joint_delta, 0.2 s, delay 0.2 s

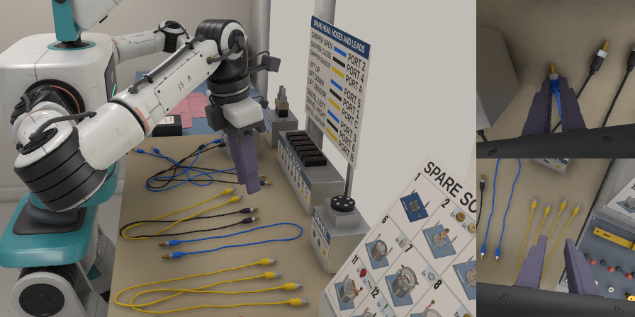R joints 119 75 -91 114 103 -101 27, 404 -349 1102, 19 5 -98, 25 -97 0, 27. L joints 96 42 -112 101 86 -69 69, 481 208 854, 8 1 -100, 17 -98 0, 12. Torso joints 369. Base. Camera 270 -1067 1497, 14 89 -43, 99 -15 1

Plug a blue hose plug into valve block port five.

L520505515507519475496488 B500500500
